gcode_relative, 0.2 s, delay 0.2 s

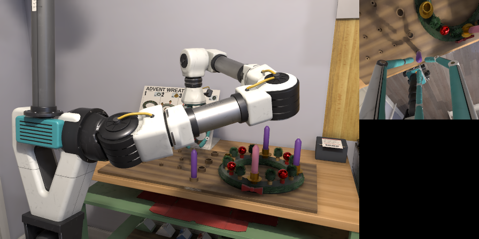R 448 -237 1005, 0 -1 -100, -80 -60 0, 37, tips 0 -25 200, 22 12 200, -22 13 200. Base. Camera -541 -605 1371, 89 38 -25, 39 -92 -1

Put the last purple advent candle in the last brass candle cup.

G91 G1 X0.0 Y0.0 Z0.0 A0.0 B0.0 C0.0 S37.1
